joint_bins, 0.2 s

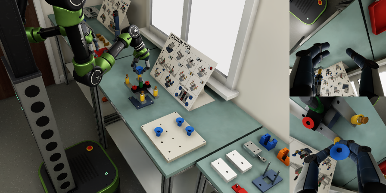R joints -24 1 106 -33 -95 -113, 461 -105 144, -6 7 -100, -64 76 9, 7, tips 0 -12 144, 12 11 145, -12 13 145. L joints -36 -34 137 -46 -83 -97, 318 165 188, 26 -6 -96, 68 72 14, 42, tips 0 30 145, 12 -29 146, -12 -29 146. Torso joints 763. Base. Camera -213 -1152 970, 43 64 -63, 83 -56 -1

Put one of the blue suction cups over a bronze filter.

128 128 125 128 131 130 0 128 128 128 128 128 128 128 128 128 128 128 128 128 128 128 85 128 128 128 128 128 128 128 128 128 128 128 128 128
